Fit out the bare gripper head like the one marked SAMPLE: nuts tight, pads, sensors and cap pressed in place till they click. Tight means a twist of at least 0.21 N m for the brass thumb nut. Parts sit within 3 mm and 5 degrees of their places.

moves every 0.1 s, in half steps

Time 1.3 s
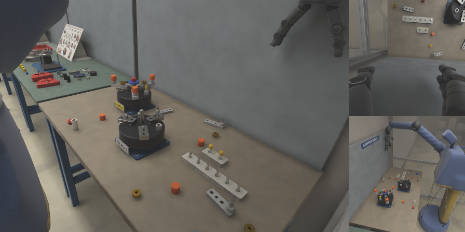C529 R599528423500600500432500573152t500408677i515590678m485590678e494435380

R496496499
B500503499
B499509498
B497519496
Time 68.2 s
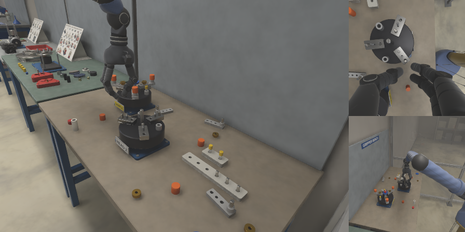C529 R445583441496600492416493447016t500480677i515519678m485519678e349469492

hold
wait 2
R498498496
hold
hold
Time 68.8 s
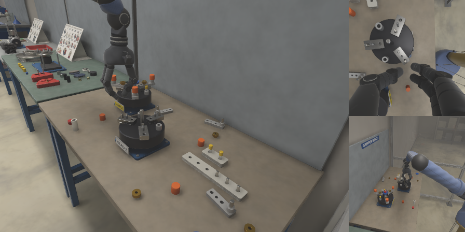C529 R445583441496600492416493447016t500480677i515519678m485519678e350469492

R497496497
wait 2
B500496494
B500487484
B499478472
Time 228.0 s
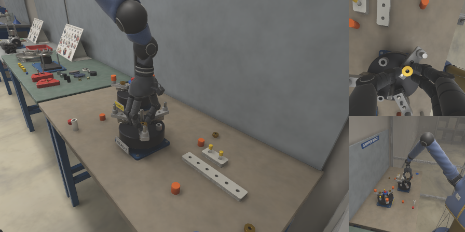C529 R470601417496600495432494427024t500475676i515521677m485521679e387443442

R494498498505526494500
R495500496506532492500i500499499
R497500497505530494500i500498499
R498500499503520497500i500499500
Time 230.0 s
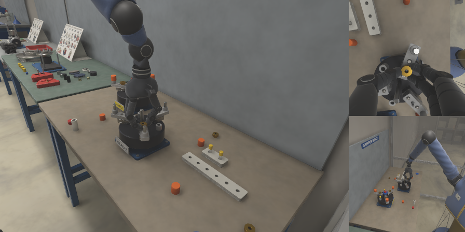C529 R470602417500600499413500451016t500477676i515518676m485512678e387441438

R500496497501560498500
R500496497501564498500m500476488
R498498499500564500500e514492480
R497498500498560499500i500487495
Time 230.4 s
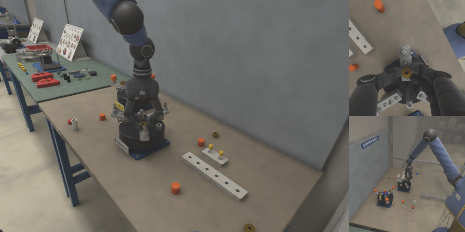C529 R470602416499600500400499498017t500477676i515513675m485519680e389438432

R497498503500538497500
Ri500492496m500466484
Ri500494497m500464483
hold
Rt500519493i500496499m500473489
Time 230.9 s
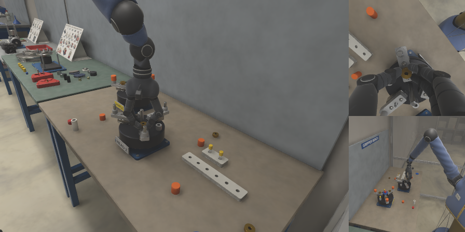C529 R470602415499600499400499508017t500477676i515511675m485520680e389437431

Rt500507498i500498499m500491497
R496498507t500499500i500501500m500501500
Rt500498500i500502500m500502500
R498496506t500497500i500503500m500504500
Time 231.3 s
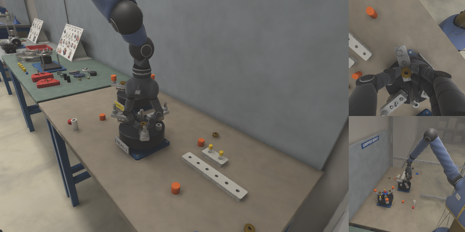C529 R470602416500600499400500509022t500474676i515515676m485521680e389437431

R497494503501502498500t500497500i500503500m500505500
R497490500t500488500i500515501m500516498
R500476497t500488500i500519501m500512498
R504458493501496498500t500493500i500518502m500508498
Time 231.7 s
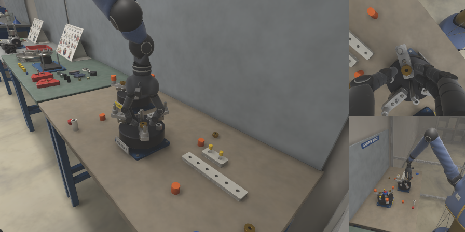C529 R470599416500600500400500509046t500463676i515530677m485534679e387436431

R521444476500482500500t500501500i500508501m500501499e498484477
R541440454500466500500i500501501e516488472
R563458435500458500500e546502473
R573480426500454500500e568518479
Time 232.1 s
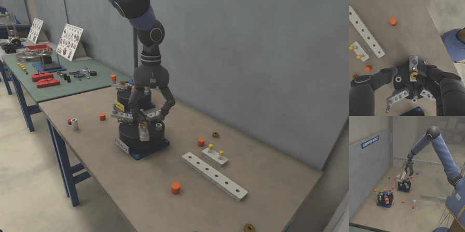C529 R479589408500600500401500489046t500465676i515534678m485534678e389433425

R578498419498452499500e582530480
R578508419498452499500e586536481
R575514420498452499500e590542479
R575518420500452497500
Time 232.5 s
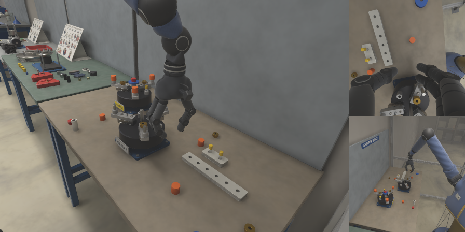C529 R498591389499600500413499451046t500465676i515533678m485534678e405439420

R575522420501452498500
R575526420501450498500
R574530421500450497500e592558468
R573532423500452497500
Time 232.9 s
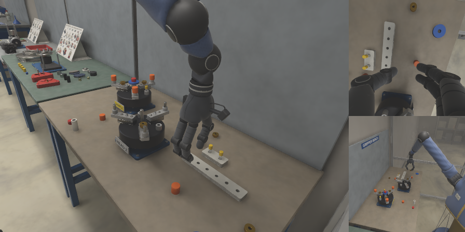C529 R515598373499600500436499423046t500465676i515533678m485534678e424449415

R572532424500454497500
R572536424500454497500
R572538424500456497500
R570540426501458498500e583572442
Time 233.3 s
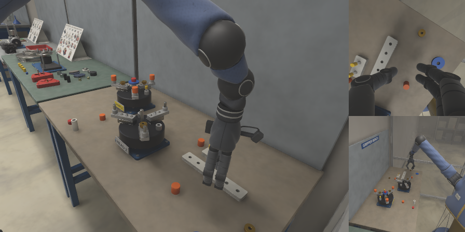C529 R531606357499600499466499406046t500465676i515533678m485534678e441463407

R570542426501458498500e580572436
R569546427500460497500e576576438
R563548435500462497500
R555548444500466497500
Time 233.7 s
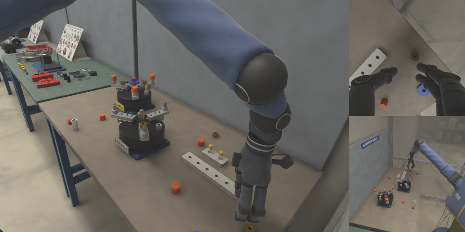C529 R545617342499600499495499400046t500465676i515533678m485534678e456477395

R539540460501476496500
R521530476501486496500
R505512491
R500500497
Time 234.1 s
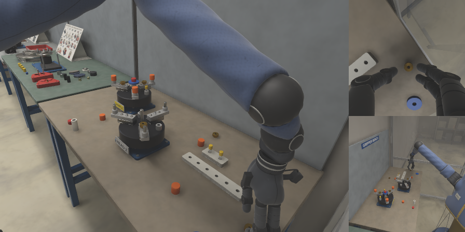C529 R550622337500600500504500400046t500465676i515533678m485534678e461485390

R497496500500500500500
hold
hold
hold
hold
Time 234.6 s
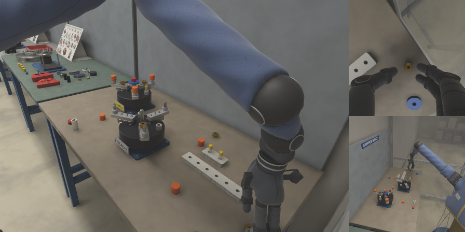C529 R550623337500600500504500400046t500465676i515533678m485534678e461485390

R498510499t500505500i500495500m500495500
R498524496
R498530496i500495500m500495500
R498524496t500505500i500495500m500495500
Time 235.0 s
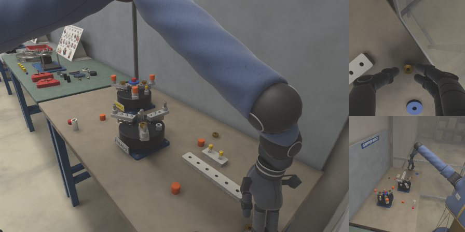C529 R550626337500600500504500400038t500470676i515529678m485530678e463488390

R497516497t500504500i500495500m500495500
R497510497t500504500i500495500m500495500
Rt500504500i500495500m500495500
Rt500504500i500495500m500495500
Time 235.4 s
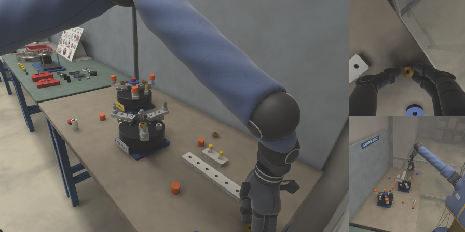C529 R550630337500600500504500400027t500475676i515523678m485524678e464490390

Rt500504500i500495500m500495500
R496498499t500504500i500495500m500495500
Rt500499500i500499500m500495500
Rt500499500m500495500
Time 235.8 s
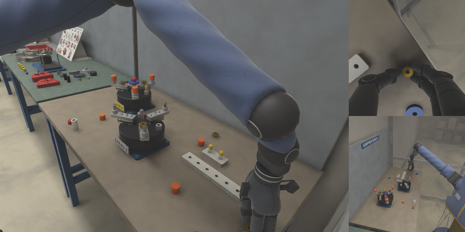C529 R550630337500600500504500400020t500477677i515520678m485519678e464490390

Rt500501500i500498500m500499500
Rt500507498i500495499m500498499
Rt500512496i500492497m500495497
R498496499t500513496i500491497m500492497
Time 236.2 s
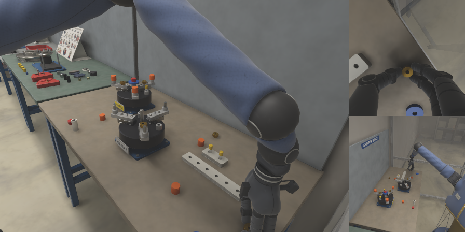C529 R550630337500600500504500400019t500478677i515520678m485518678e464490390

Ri500490497m500492497
Rt500511496m500492497
R497492500
R492482506501496498500
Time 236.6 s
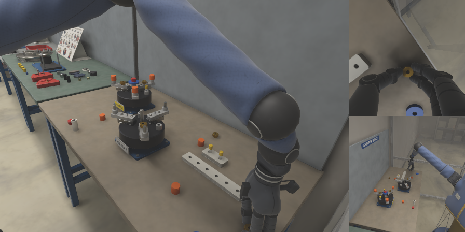C529 R550630337500600500504500400017t500479676i515519678m485517678e464490390

R486468517500490500500i500490496
R471458538498482499500e480480536
R456454562498474499500
R443454580500470500500
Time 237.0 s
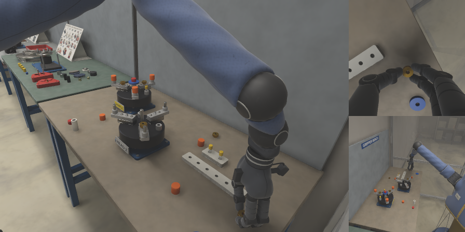C529 R545623345501600500517499401017t500479676i515519678m485517678e458484400

R440458583499470502500
R439462585499468502500
R438464586500468500500e453484575
R438466589500468500500e449482572
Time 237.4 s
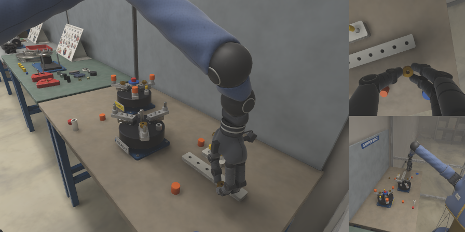C529 R532615363502600499539498408017t500479676i515519678m485517678e446479419

R437466588500466503500e448488571
R437468588500466503500e445492571
R438470586500466500500e442494569
R438468589500466500500e438492568
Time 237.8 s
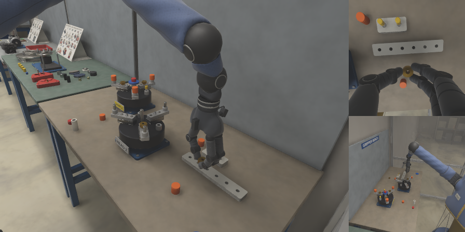C529 R521610380502600499558498418017t500479676i515519678m485517678e431475437

R437470588499466502500e437494562
R437472588499466502500
R437472588502466501500
R438472589502466501500
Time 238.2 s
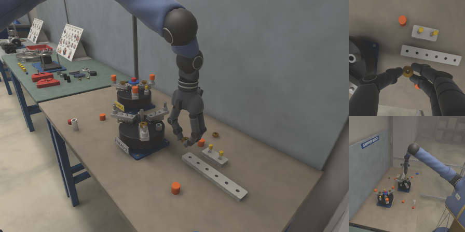C529 R506604401503600499578497438017t500479676i515519678m485517678e414473451

R437474588500466500500e430496549
R437476591500466500500e427496546
R437474591500468500500e427496543
R437476588500468503500e430500540
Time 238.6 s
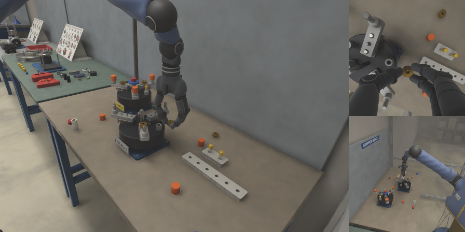C529 R493599421503600499591497459017t500479676i515519678m485517678e396471463

R438478586502468501500e431502536
R440484583500470500500e433504533
R446486577500474500500
R457494558502480501500
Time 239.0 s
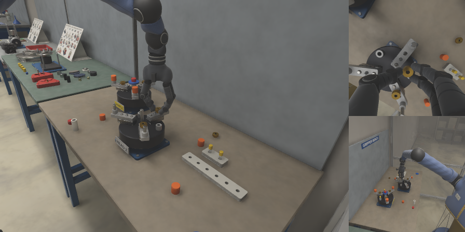C529 R481596439503600500598497480017t500479676i515519678m485517678e379471470

R473502535502486501500
R487502515
R495498503500498500500
hold
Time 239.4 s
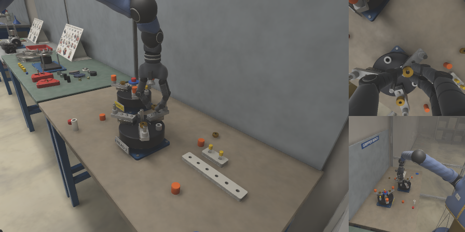C529 R478597444503600500599497486017t500479676i515519678m485517678e375472472

hold
hold
hold
R500498497
hold
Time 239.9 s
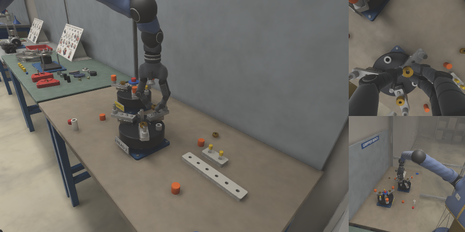C529 R478597443503600500599497487017t500479676i515519678m485517678e375472472

R497496497
hold
hold
R501504498502500501500
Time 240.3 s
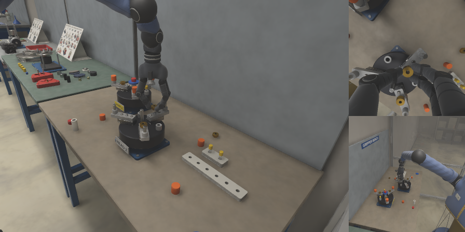C529 R478597443503600500599497486017t500479676i515519678m485517678e375472472

R503510497
R503516497
R498514499501506498500
R497506500501538498500e512496492
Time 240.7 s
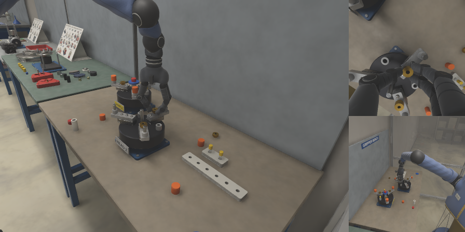C529 R479600443502600501599498485017t500479676i515519678m485517678e377474473

R497498500500572500500
R497498500500592500500
R500498500500596500500e510478482
R500496500500594500500
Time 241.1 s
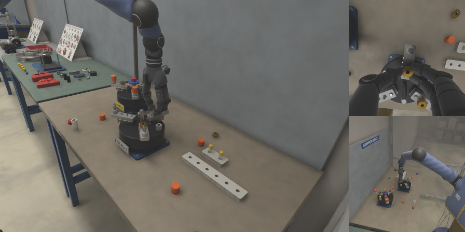C529 R479600443502600500567498426017t500479676i515519678m485517677e378469469

R500496500500588500500
R500496500500556500500
R500496500501522498500e508496494
hold
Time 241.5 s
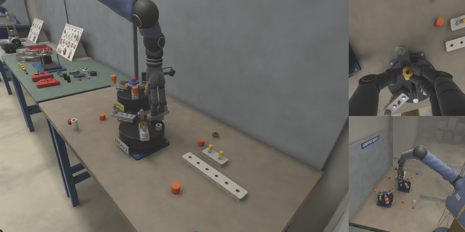C529 R479600444502600499538498407017t500479676i515519678m485517677e378466467

hold
R502498491500498503500t500508497i500493497m500495498
R509498484502496504500t500503499i500498499m500498499
R526498478502490501500t500500499i500501500m500501500
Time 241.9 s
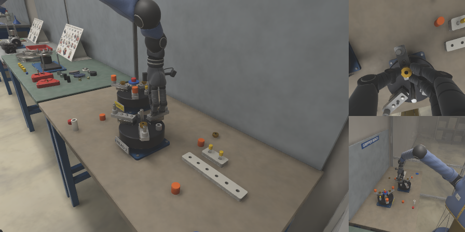C529 R480600443500600500539500408019t500474677i515516677m485515677e381465465

R545498478500482500500t500501500i500504501m500504501
R548500480500476500500t500503499i500506501m500506501
R539500478498474499500t500505498i500506500m500506500e543516492
R520496473498474499500i500505500m500504500e531512495
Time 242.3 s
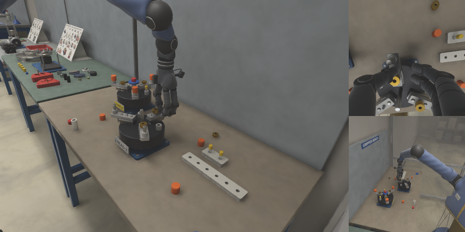C529 R489601440500600500554500416035t500464678i515522677m485521677e389467463

R509496468500476497500t500508497
R490496471498476499500t500514496
R470496477498474499500t500520495
R451498474497470500500t500524494
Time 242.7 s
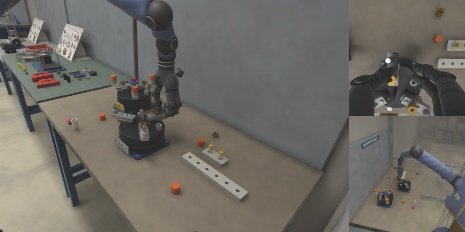C529 R489601440502600502565500424038t500463678i515525678m485522677e389468464

R439496467496468502500t500524494
R492490494501500498500t500518494i500503500m500505500 B500500500
R492492494501500498500t500518495m500506501
hold
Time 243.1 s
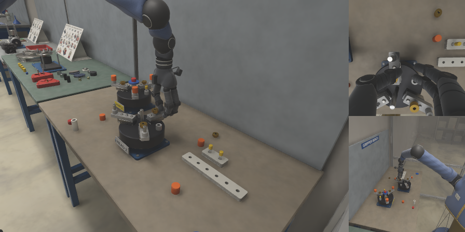C529 R488599439503600503561500421023t500481673i515527678m485526678e387467464

Ri500502500
Rt500498500
R502500504499496502500t500495502m500501500
R506498500t500491503
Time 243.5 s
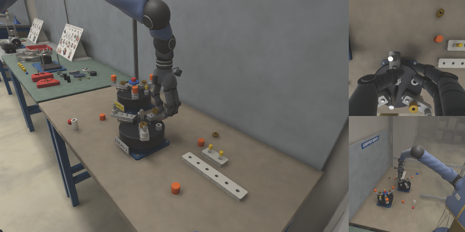C529 R489600440502600502564500423024t500482673i515528678m485528678e388468465

R510496495t500489504
R508490494t500489503
R503482497
R498476499t500497501
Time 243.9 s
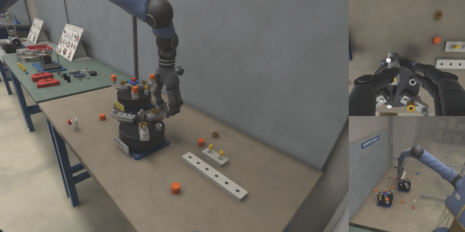C529 R490598439502600502564500423036t500470676i515528678m485528678e389468464

R497474500
R497480500
hold
hold
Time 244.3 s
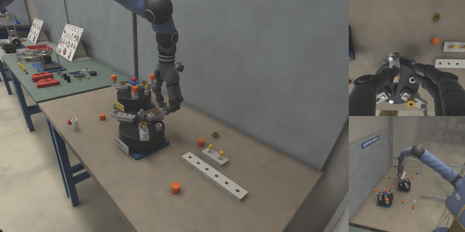C529 R490595439502600502564500423036t500470677i515528678m485528678e388466463

hold
R483500501500486500500
R468502507499472502500e487512515
R458504512497462500500e478516520
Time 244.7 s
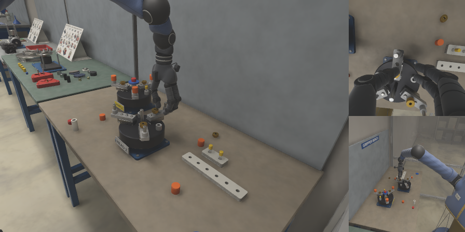C529 R487596440501600502574500432035t500471676i515528678m485528678e386467465

R456504512497458500500t500499500
R457506511497460500500
R465508507497466500500t500496502
R481504505499480502500t500498501
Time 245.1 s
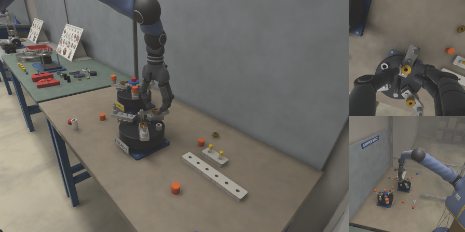C529 R479598443501600500589499455036t500470677i515528678m485528678e378470470

R492498501
hold
Rt500501500
hold
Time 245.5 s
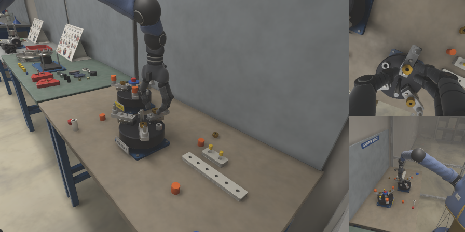C529 R479598443500600500589500455036t500470677i515528678m485528678e378471470

R497504500
R497514500
R497518497
R497516497498500499500
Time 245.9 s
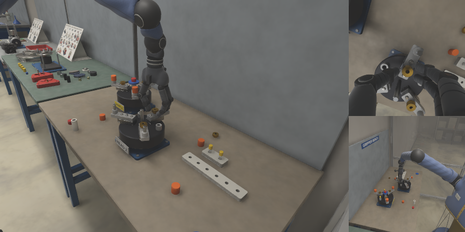C529 R479601443500600500589500455036t500470677i515528678m485528678e379472471

hold
R497500500500500500500
hold
hold
